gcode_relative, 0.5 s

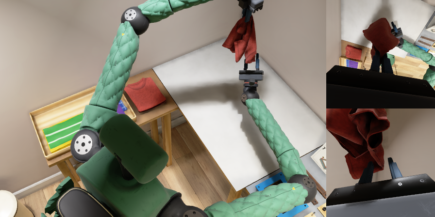R 957 71 369, 63 49 60, 41 -87 27, 40. L 906 119 611, 0 0 -100, -27 -96 0, 7. Base. Camera -186 -426 1620, 41 40 -82, 67 -75 -4

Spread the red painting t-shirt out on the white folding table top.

T1 G91 G1 X10.8 Y10.3 Z10.6
T2 G91 G1 X-0.2 Y0.0 Z0.1 A0.0 B0.0 C0.0 S4.4
